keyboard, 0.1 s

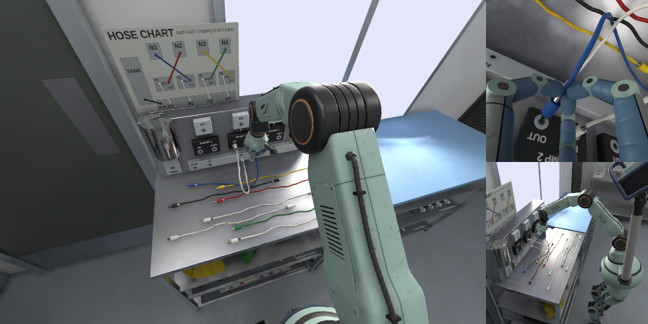R 47 560 599, -5 98 19, -97 0 -26, 3, tips 0 -14 132, 7 5 132, -4 4 132. Base. Head -15 45. Camera 696, 0 71 71, 100 0 0

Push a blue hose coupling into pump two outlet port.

> a2 f3 w4 x3
